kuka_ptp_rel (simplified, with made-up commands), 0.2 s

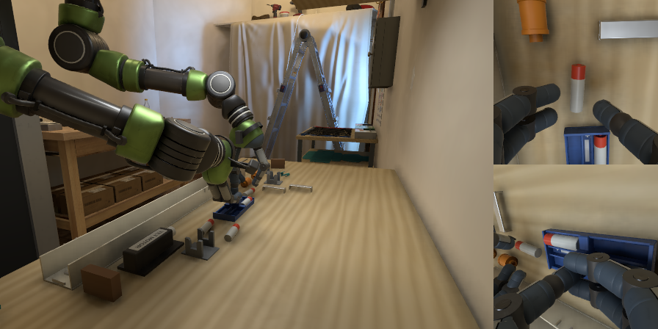R joints -34 3 62 97 -48 66, 390 169 43, 7 62 -78, -9 -78 -62, 0, tips 0 -4 144, 12 -1 143, -12 -1 143. L joints 16 -18 99 22 -47 138, 393 284 45, 1 6 -100, 97 -26 -1, 28, tips 0 23 145, 12 -21 147, -12 -23 147. Torso joints 826. Base. Camera 567 -397 246, -24 94 -22, 97 25 0

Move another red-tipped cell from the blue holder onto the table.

L: GRIP(28.0)
